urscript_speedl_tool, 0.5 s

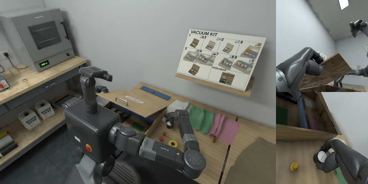R 185 877 747, 0 100 1, -24 0 97, 36, tips 15 20 125, 24 72 125, 6 71 125, -10 42 56, -22 42 51. L -304 716 948, 81 0 -58, -24 91 -34, 0, tips 14 -40 124, 19 -55 124, 4 -56 124, -13 -56 122, -28 -55 109. Base. Camera 903, -3 60 80, 100 6 0

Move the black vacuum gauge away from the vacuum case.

speedl(in_tool([-0.001, 0.001, -0.005, 0.00, 0.00, 0.00]), a=5) # right
rq_move(141) # right
set_thumb([-0.004, -0.050, 0.011]) # right
set_index([0.002, 0.029, 0.004]) # right
set_middle([0.001, 0.028, 0.007]) # right
set_ring([0.000, 0.000, 0.000]) # right
set_little([0.000, 0.000, 0.000]) # right
speedl(in_tool([0.001, -0.001, -0.001, 0.00, 0.00, 0.00]), a=5) # left
rq_move(255) # left
set_thumb([0.000, 0.000, 0.000]) # left
set_index([0.000, 0.000, 0.000]) # left
set_middle([0.000, 0.000, 0.000]) # left
set_ring([0.000, 0.000, 0.000]) # left
set_little([0.000, 0.000, 0.000]) # left
set_base([0.000, 0.000, 0.000])
